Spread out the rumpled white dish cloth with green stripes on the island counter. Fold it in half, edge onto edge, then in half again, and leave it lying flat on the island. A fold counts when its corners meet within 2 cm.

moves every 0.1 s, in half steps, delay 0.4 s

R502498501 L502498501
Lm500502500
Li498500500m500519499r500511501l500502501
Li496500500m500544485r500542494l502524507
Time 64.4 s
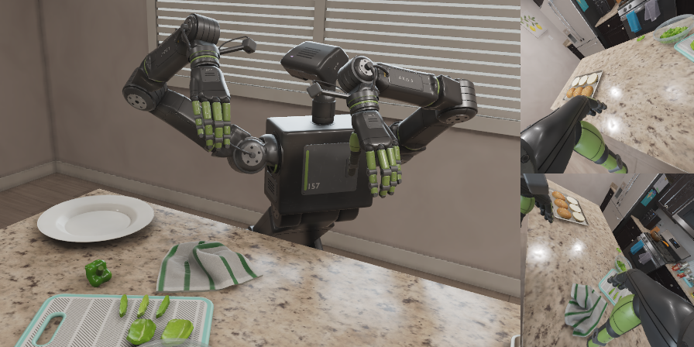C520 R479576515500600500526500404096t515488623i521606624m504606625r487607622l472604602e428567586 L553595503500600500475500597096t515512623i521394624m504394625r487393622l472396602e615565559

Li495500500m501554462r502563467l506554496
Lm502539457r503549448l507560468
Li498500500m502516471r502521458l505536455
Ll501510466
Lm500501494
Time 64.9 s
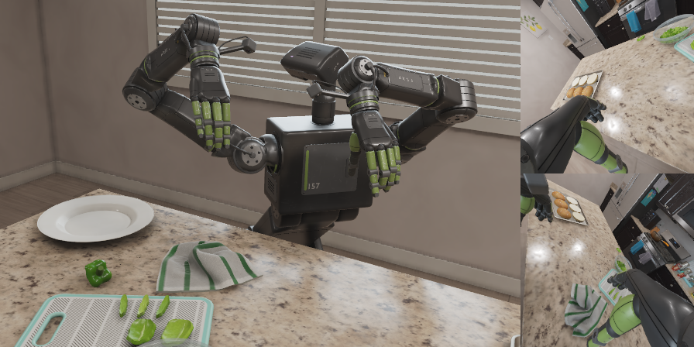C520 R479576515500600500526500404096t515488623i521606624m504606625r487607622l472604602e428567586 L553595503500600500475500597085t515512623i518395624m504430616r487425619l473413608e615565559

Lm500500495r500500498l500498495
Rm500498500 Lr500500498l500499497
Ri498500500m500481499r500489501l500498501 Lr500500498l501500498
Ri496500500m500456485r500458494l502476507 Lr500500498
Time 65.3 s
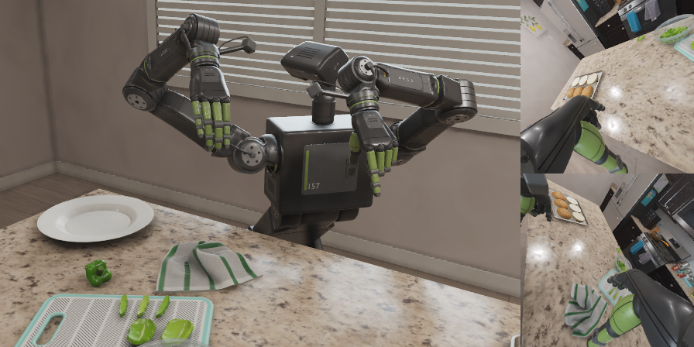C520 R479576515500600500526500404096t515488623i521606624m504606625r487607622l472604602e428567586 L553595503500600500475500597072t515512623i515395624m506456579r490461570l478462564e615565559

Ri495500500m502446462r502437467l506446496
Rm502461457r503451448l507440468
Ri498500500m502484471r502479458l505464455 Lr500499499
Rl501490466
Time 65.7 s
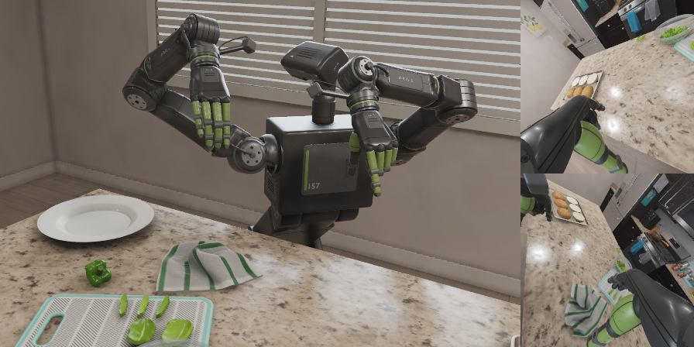C520 R479576515500600500526500404096t515488623i520606624m504592625r487598623l472602604e428567586 L553595503500600500475500597072t515512623i515394624m506456574r490461568l479461560e615565559

Rm500499494l500501485
Rm500500495r500500498
R501498502r500500498l500501497
R498498501r500500498
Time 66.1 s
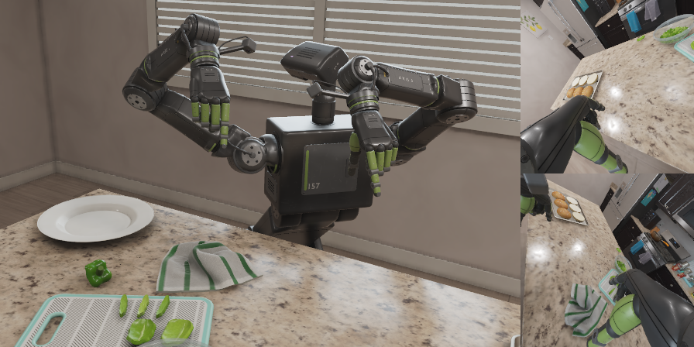C520 R479576515500600500526500403071t515488623i516605624m506544580r490539572l479538569e428567586 L553595503500600500475500597072t515512623i515394624m506456574r490460567l479461560e615565559

R490500499499502498500r500500498
R482502499499504498500e492512508
R474504497499506498500r500501499l501500500e490514514
R466504495497506495500r500501499e486520513
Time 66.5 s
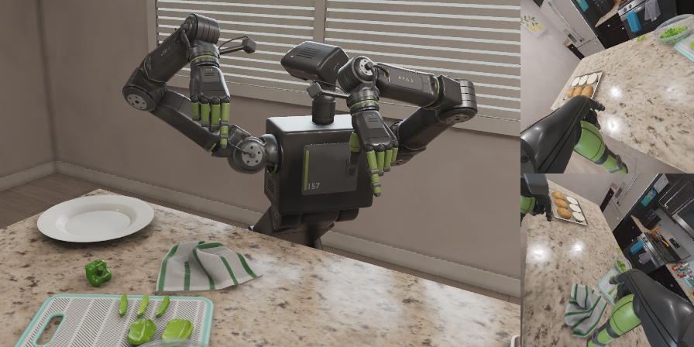C520 R479576515500600500526500404072t515488623i515606624m506544574r490539569l478539560e428567586 L553595503500600500475500597072t515512623i515394624m506456574r490460566l479461560e615565559

R460508495498506493500e484526514
R454512494498506493500e482530514
R450516493498508491500e480534513
R446522491500508492500e480538513
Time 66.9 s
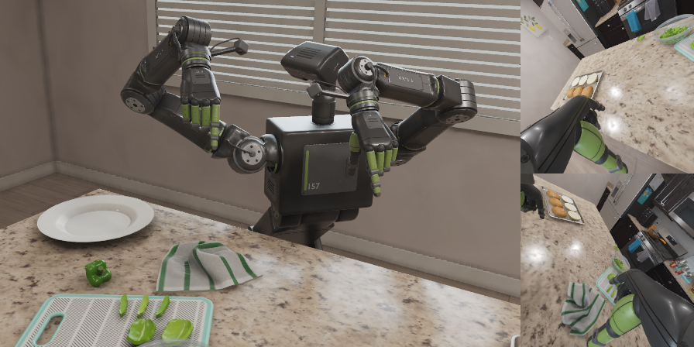C520 R474577514503600499523498403072t515488623i515606624m506544574r490540567l479539560e427569587 L553595503500600500475500597072t515512623i515394624m506456574r490460566l479461560e615565559

R447528490500506492500e480542511
R447534488498506491500e481546509
R452540487498504491500e480552505
R457544484501502490500e482552499
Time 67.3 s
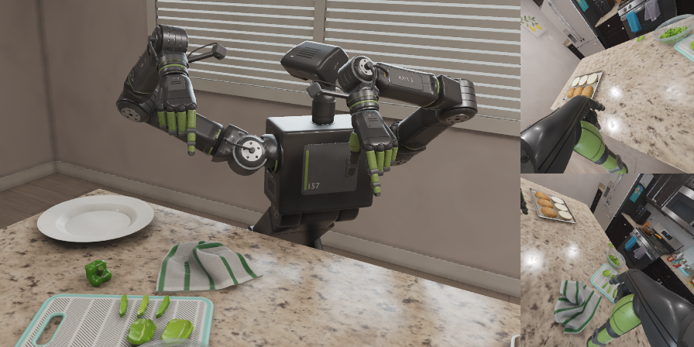C520 R463580512510599497517495402072t515488623i515606624m506544574r490540567l479539560e423576590 L552595503500600500475500597072t515512623i515394624m506456574r490460566l479461560e615565559

R462548481503502490500e485550494
R467554476502500492500e488548491
R478556473502496494500e490550485
R487556472501494496500e492550477
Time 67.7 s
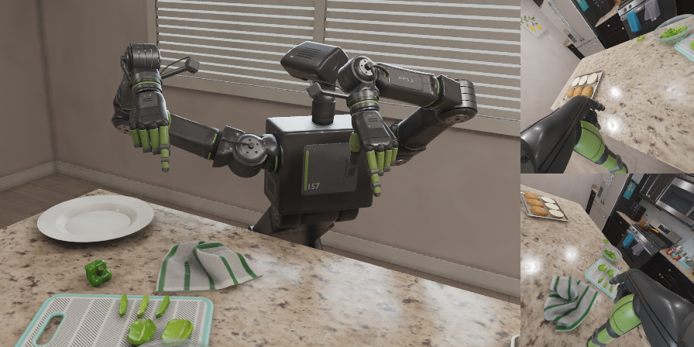C520 R452589509517598495513493401072t515488623i515606624m506544574r490540567l479539560e418586592 L553595503500600500475500597072t515512623i515394624m506456574r490460566l479461560e615565559

R494554467501494496500e494546476
R503552466501492498500e497538472
R511550466502490501500e499534465
R518548465501488502500e500534461
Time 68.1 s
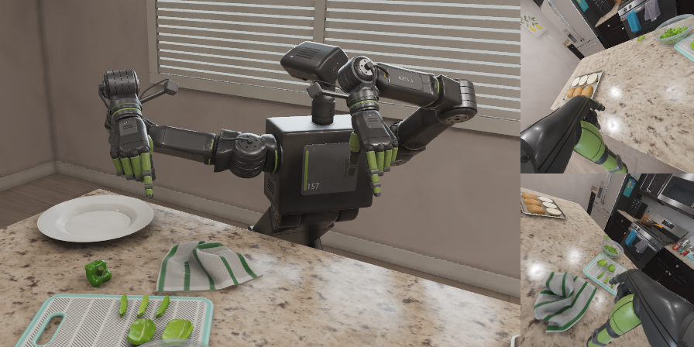C520 R445601504524597497514493401072t515488623i515606624m506544574r490540567l479539560e415597590 L553595503500600500475500597072t515512623i515394624m506456574r490460566l479461560e615565559

R522542465501488504500e502526461
R526536466500488506500e504514462
R528530466500488508500e506506464
R527524468497486510500e507504467
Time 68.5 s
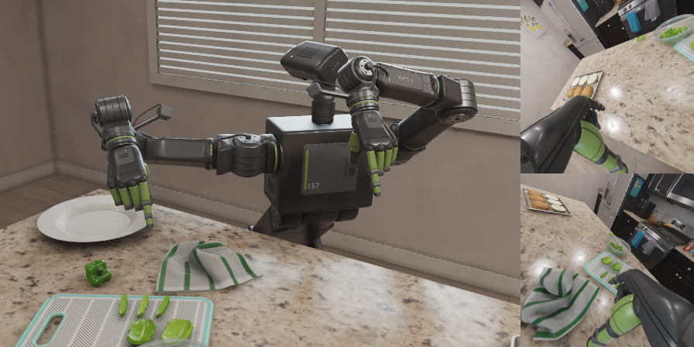C520 R446613496526597500521494402072t515488623i515606624m506544574r490540567l479539560e415606583 L553595503500600500475500597072t515512623i515394624m506456574r490460566l479461560e615565559

R526520472497488512500
R523514475499490512500
R521510477499490512500
R518508480497490512500e509494475
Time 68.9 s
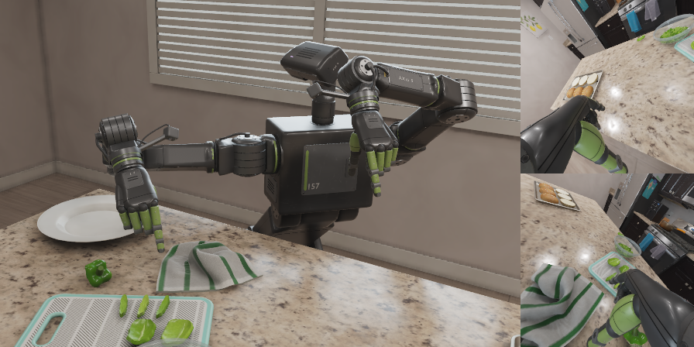C520 R451621488521598502531496405072t515488623i515606624m506544574r490540567l479539560e416610574 L553595503500600500475500597072t515512623i515394624m506456574r490460566l479461560e615565559

R517506484497492512500e507494481
R514502487497492512500e507494483
R511500489497494510500e509496484
R507498491497496510500e504482495 Le496500501
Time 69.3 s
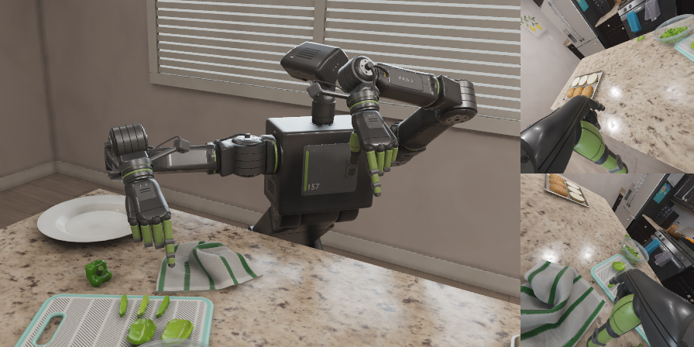C520 R455625482512599502539498408072t515488623i515606624m506544574r490540567l479539560e418610567 L553595503500600500475500597072t515512623i515394624m506456574r490460566l479461560e615565559

R506498493498496508500
R504494495
R501494498498498506500
R500498500
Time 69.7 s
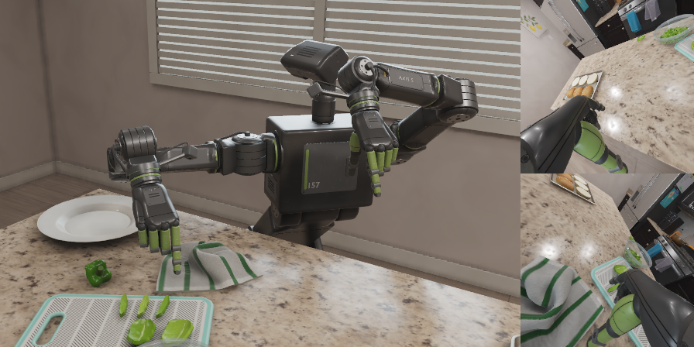C520 R457626479504600501544499410072t515488623i515606624m506544574r490540567l479539560e420608563 L553595503500600500475500597072t515512623i515394624m506456574r490460566l479461560e615564559

hold
hold
hold
hold
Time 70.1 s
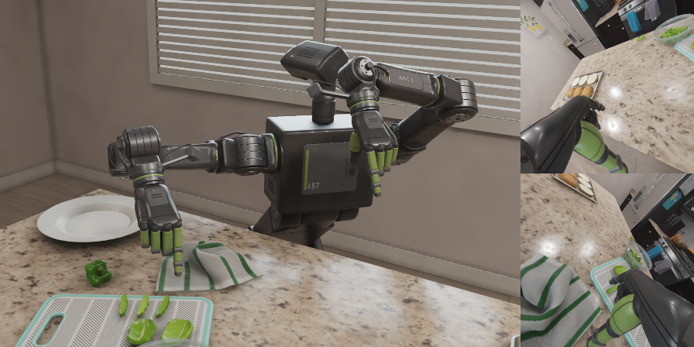C520 R458626477500600500546500411072t515488623i515606624m506544574r490540567l479539560e420606562 L553595503500600500475500597072t515512623i515394624m506456574r490460566l479461560e615564559

R503496505
R505494505
hold
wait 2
Rt500511502i500489502 L485506500495514496500t500489502i500511502
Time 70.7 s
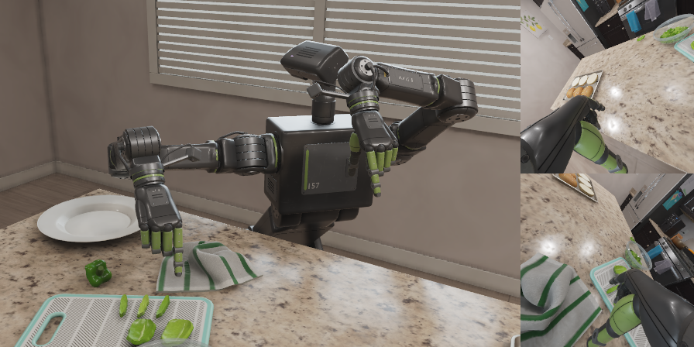C520 R458626477500600500546500411072t515488623i515606624m506544574r490540567l479539560e420606562 L553595503500600500475500597072t515512623i515394624m506456574r490460566l479461560e615564559

L469516498490528491500
Rt500513501i500486501 L464518496489534489500t500487501i500514501
Rt500510500i500489500 L464518494488534491500t500490500i500511500
Rt500509499i500490499 L464518494486534490500t500491499i500510499
Rt500509499i500490499 L466518495486532490500t500491499i500510499
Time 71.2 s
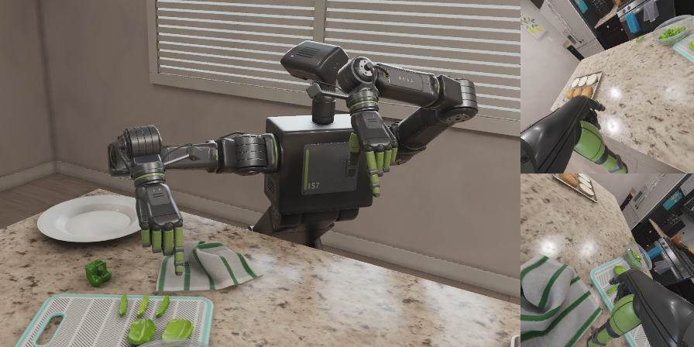C520 R458625478500600500546500411067t515491624i515602625m506544574r490540567l479539560e420606562 L551596502501600499479501598067t515509624i515398625m506456574r490460566l479461560e615565559

Rt500510500i500488500 L466518497488532491500t500490500i500512500
Rt500511500i500488500 L466520497489532489500t500489500i500512500
Rt500510500i500495500 L466518495489532489500t500490500i500505500
Rt500508500i500496500 L466518495488534491500t500492500i500504500
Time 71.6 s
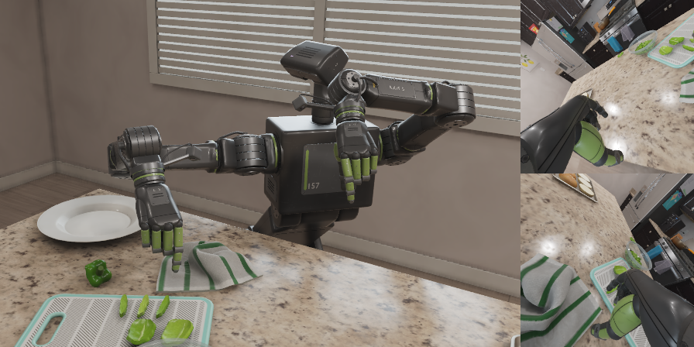C520 R458626477500600500546500411043t515506625i515585626m506544574r490540567l479539560e420606562 L543600500507599488505511599044t515494625i515415626m506456574r490460566l479461560e614567557

Rt500505499i500491499m500500499r500500499l500500499 L468518495488534491500t500495499i500509499m500500499r500500499l500500499
Rt500502500i500497500m501500500l500499500 L468518495488532491500t500498500i500502500m499500500l500499500e491510493
Rt501509498i501492498m500500499l500500499 L466518497488532491500t501491498i501508498m500500499l500500499
Rt501519495i502484495m500500497r500500497l500500498 L466518497488534491500t501481495i502516495m500500497r500500497l500500498
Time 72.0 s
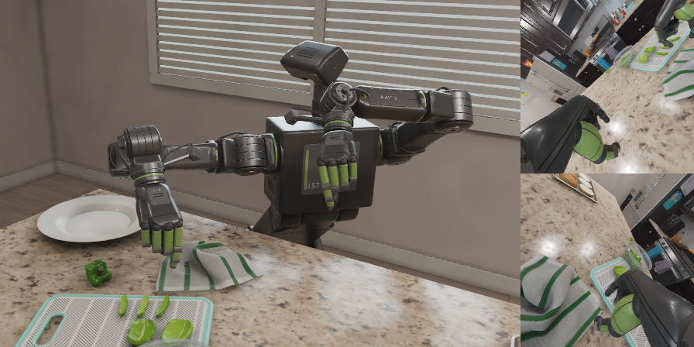C520 R458625477500600500546500411024t515519624i515572625m506544574r490540567l479539560e420606562 L535605499512597477530519593024t515481624i515428625m506456574r490460566l479461560e612570554

Rt499499501i499503501m500500501r500501500l500500501 L468520495488534491500t500498500i500502500m501500500r500499500l501500500
Rt499492502m500500502r500500501 L468518495488532491500t499508502i498491502m500500502r500500501l500500501
L468518495489532489500i498488503
L466518495489532489500
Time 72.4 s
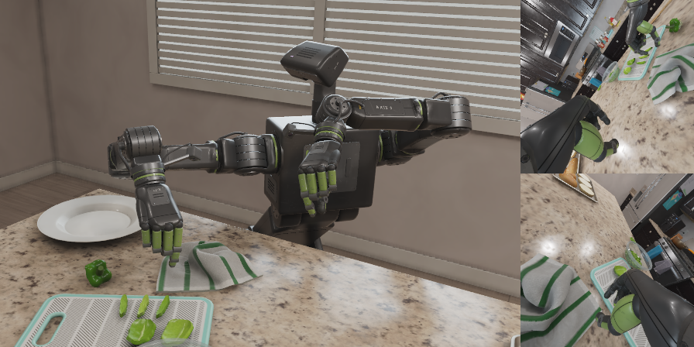C520 R458626477500600500546500411015t516525624i516566625m507544574r490540566l479539559e420606562 L528609497512593465554523581015t516475624i516433625m506456574r490460566l479461559e611573553

L468518495488534491500
L468518495488534491500e488516492
L469520493488532491500e485512494
L468518495488532491500e484518491
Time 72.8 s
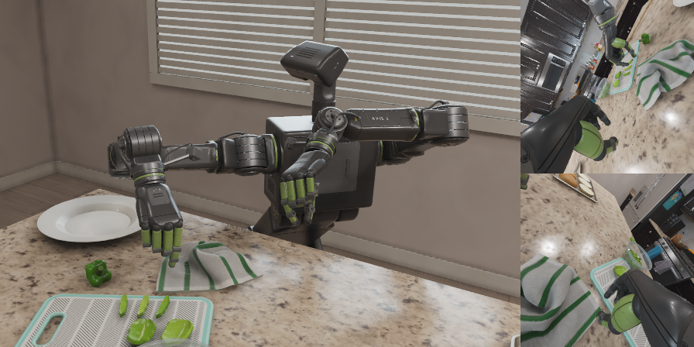C520 R458625477500600500546500411016t515525624i515568626m506544574r490540566l479539560e420606562 L520613495509589455575524562015t515474624i515432625m506456574r490460566l479461559e609578550

L468518495488534491500e484522489
L468520495488534491500
L469518493488532491500
L468518495489532489500
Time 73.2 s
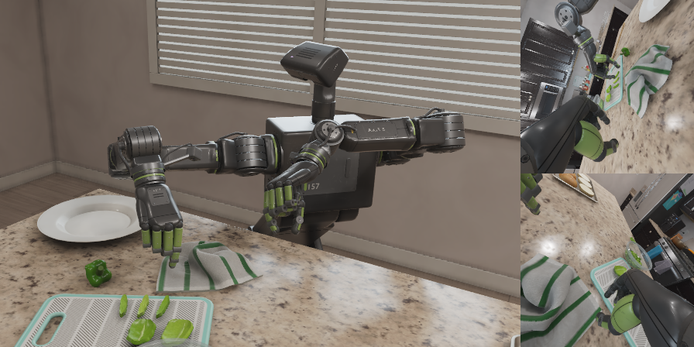C520 R458626477500600500546500411017t515524624i515569626m506544574r490540566l479539560e420606562 L512618493503584445589522539018t515476624i515431625m506456574r490460566l478461559e607581548

L468518495489534489500
L472516495488532491500
L484508498493520496500
hold
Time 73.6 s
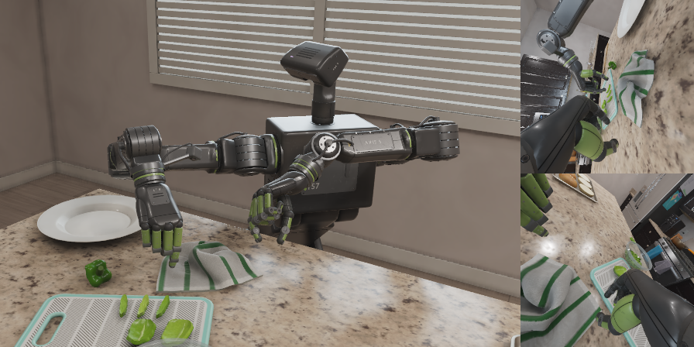C520 R458625477500600500546500411017t515524624i515569626m506544574r490540566l479539560e420606562 L504622491495578438598517514018t515476624i515431625m506456574r490460566l478461559e603586546

hold
L501498502498500499500
L501498502
hold
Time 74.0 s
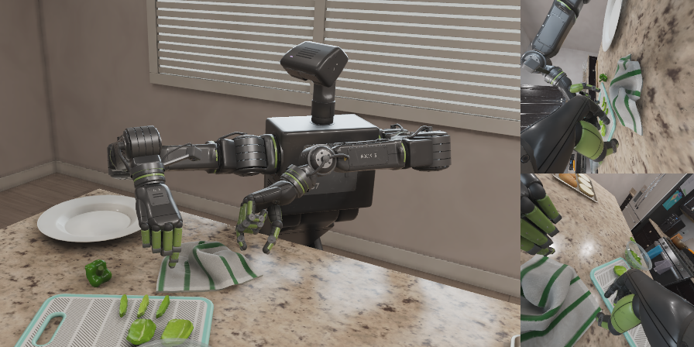C520 R458626477500600500546500411017t515524624i515569626m506544574r490540566l479539560e420606562 L498626489486574434599511492018t515476624i515431625m506456574r490460566l478461559e599591544

hold
hold
L503496505
L505496505
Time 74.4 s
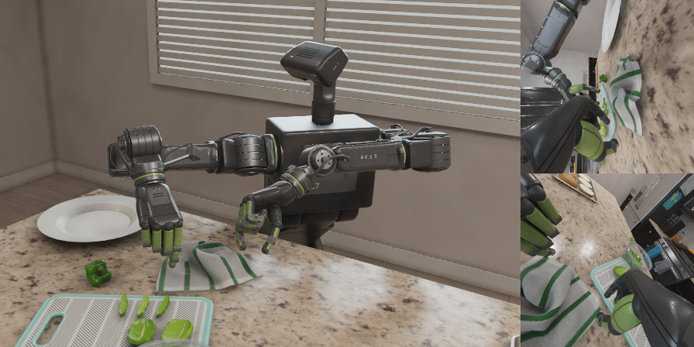C520 R458625477500600500546500411017t515524624i515569626m506544574r490540566l479539560e420606562 L498626489486574434599511491018t515476624i515431625m506456574r490460566l478461559e599591544

hold
hold
hold
R497522503 L495522503
R495546505 L491546504
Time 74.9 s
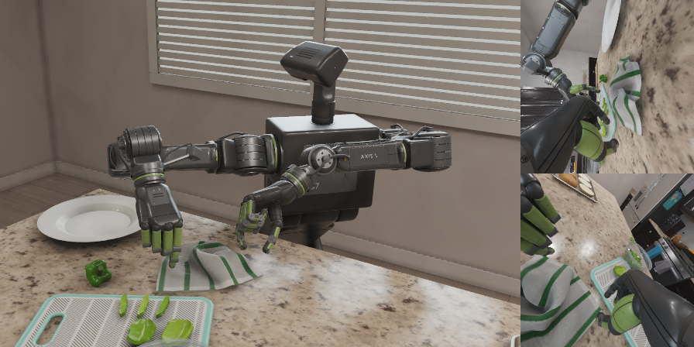C520 R458626477500600500546500411017t515524624i515569626m506544574r490540566l479539560e420606562 L498626490486574434599511491018t515476624i515431625m506456574r490460566l478461559e600591545

R495550505 L491550504
R497538503 L498540501e492536492
R501534504 L501534502e496536493
R503530503 L503530503
R501516502 L501518502
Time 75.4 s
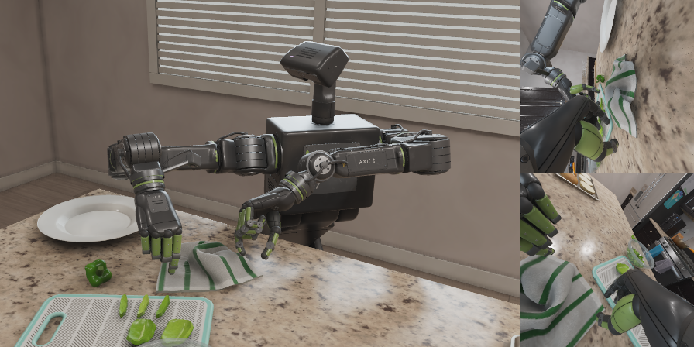C520 R457631478500600500546500411017t515524624i515569626m506544574r490540566l479539560e420608564 L497631490486574434599511491018t515476624i515431625m506456574r490460566l478461559e599594544

hold
R499506502i500502500
hold
L502502501t502501500
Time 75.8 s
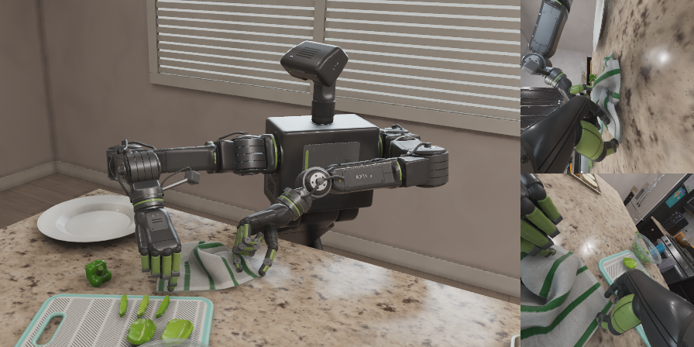C520 R457639478500600500545500411017t515524624i515568625m506544574r490540566l479539560e419609566 L496639490486574434599511491018t515476624i515431625m506456574r490460566l478461559e599600543

L502506501t503501500
L502508501t503501501
L502508499t504500501
L502508499t505500501i500499500
Rt501499501 Lt506501501
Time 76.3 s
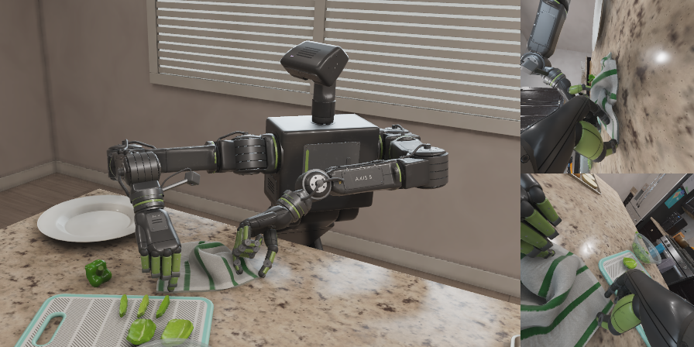C520 R457639478500600500546500411017t515524624i515569625m506544574r490540566l479539560e419609566 L496640490486573434599511491018t513476624i515431625m506456574r490460566l478461559e599601542

hold
Rt501504500i500496500 Lt505495500i500504500
Rt500505500 Lt503495500
Rt500505500i500495500 Lt503494500i500505500
Rt500505500i500495500 L501508498502500501500t503495500i500505500
Rt500505500i500495500 Lt504495500i501505500
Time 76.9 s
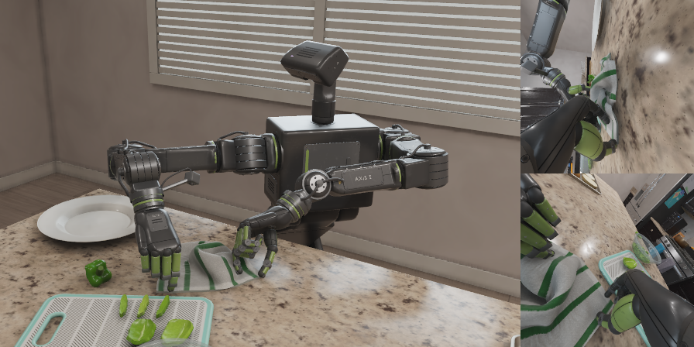C520 R457639478500600500546500411017t515525625i515570625m506544574r490540566l479539560e419609566 L496640490486573433599511491017t512476624i515430625m506456574r490460566l478461559e599601542

Rt501505500i501495500 Lt504495500i501506500
Rt501506500i501495500 Lt504495500i501506500
Rt501506500i501495500 Lt504495500i501507499
Rt500506499i500495500 Lt503496500i501508499
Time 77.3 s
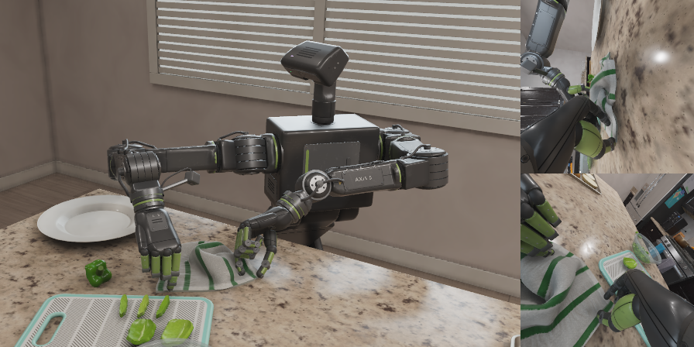C520 R457639478500600500546500411010t515529625i515565625m506544574r490540566l479539560e419609566 L496640490486573433599511491010t511471624i515435626m506456574r490460566l478461559e599601542

Rt500507499i500494500 Lt503496500i501508499
Ri500494500 Lt503496500
Rt500505500i501493499 Lt502496500i500502499
Rt500505500i501492498 Lt502496500
